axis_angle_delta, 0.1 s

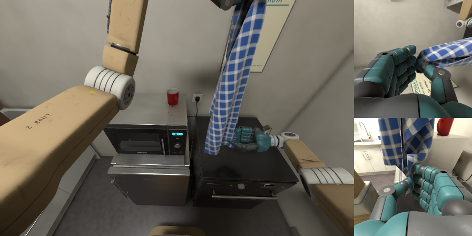R 550 -316 219, 15 96 -22, 99 -15 -1, 0, tips 0 -10 180, 43 8 183, 14 8 183, -14 8 183, -43 8 183. L 556 -174 849, 6 -97 -22, 12 22 -97, 0, tips 0 19 181, 43 -2 182, 14 -2 182, -14 -2 182, -43 -2 182. Head 2 42. Camera 105 -2 794, 74 3 -67, 3 -100 0

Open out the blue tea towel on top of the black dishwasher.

right position: 0.0 0.0 0.0; rotation: -0.70 -0.10 -0.71 0.1; thumb: 0.0 2.2 -1.2; index: 0.0 -0.9 -0.4; middle: 0.0 -0.9 -0.4; ring: 0.0 -0.9 -0.4; little: 0.0 -0.9 -0.4
left position: 0.0 0.0 0.0; gripper: 0.0; thumb: 0.0 -2.6 -1.2; index: 0.0 0.7 -0.3; middle: 0.0 0.7 -0.3; ring: 0.0 0.7 -0.3; little: 0.0 0.7 -0.3
